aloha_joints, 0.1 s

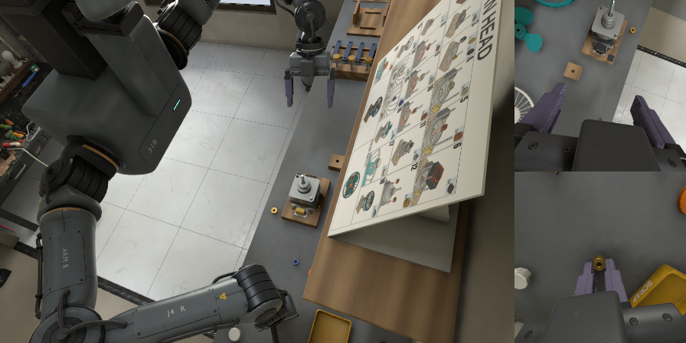R joints 107 49 -125 101 -67 6 10, 480 -322 25, 0 0 -100, 77 64 0, 17. L joints 126 65 -113 127 -58 26 80, 414 191 218, 9 -50 -86, -98 -17 0, 94. Torso joints 456. Base. Camera 631 -364 907, -34 40 -85, 91 36 -20
[2.197, 1.143, -1.980, 2.210, -1.014, 0.447, 1.393, 1.00, 1.862, 0.861, -2.179, 1.771, -1.163, 0.112, 0.176, 0.18, 0.456, 0.000, 0.000, 0.000]

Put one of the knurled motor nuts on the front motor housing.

[2.198, 1.144, -1.980, 2.209, -1.016, 0.448, 1.391, 1.00, 1.900, 0.828, -2.139, 1.799, -1.213, 0.146, 0.208, 0.00, 0.456, 0.000, 0.000, 0.000]
